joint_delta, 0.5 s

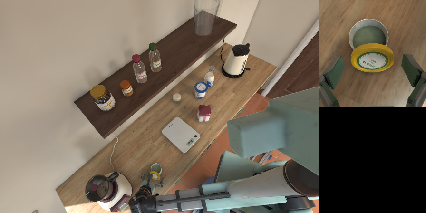R joints -121 76 82 80 -40 -99 119, -100 527 34, 72 5 -69, 7 -100 0, 96. Torso joints 712. Base. Camera -171 347 1060, 43 30 -85, 42 -90 -10

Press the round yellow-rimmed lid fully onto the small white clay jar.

R501499500500500501500460 B500500500
